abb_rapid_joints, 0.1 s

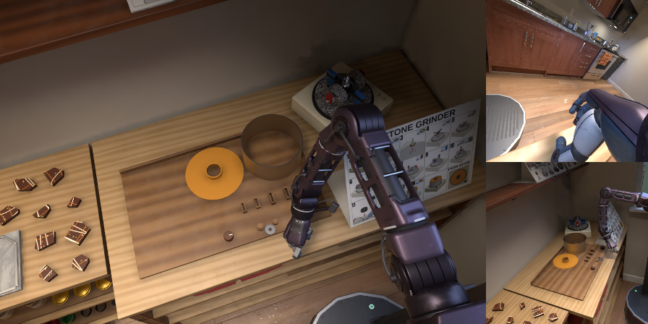R joints -8 106 -61 112 10 28 52, 208 -345 59, -15 20 -97, 69 72 4, 27, tips 13 12 91, 13 66 91, 5 37 62, -8 34 56, -18 33 50. Torso joints 701. Base. Camera 374 -75 1156, -5 -47 -88, -97 23 -7
MoveAbsJ [-7.5,105.7,-61.0,111.8,10.2,28.5,52.4], vmax, fine, tool0;
g_MoveTo 26.5;
Set_thumb [12.9,12.3,90.7];
Set_index [13.1,66.3,91.2];
Set_middle [4.9,36.6,62.2];
Set_ring [-8.2,33.7,55.7];
Set_little [-17.6,32.8,50.3];
Set_torso [701.3];
Set_base [0.0,0.0,0.0];

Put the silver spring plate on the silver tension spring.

MoveAbsJ [-7.9,105.6,-60.4,111.6,9.9,28.4,52.9], vmax, fine, tool0;
g_MoveTo 26.3;
Set_thumb [12.8,12.7,90.7];
Set_index [13.0,65.8,91.1];
Set_middle [4.9,36.6,62.3];
Set_ring [-8.2,33.7,55.8];
Set_little [-17.4,32.8,50.4];
Set_base [38.1,-13.1,-2.0];
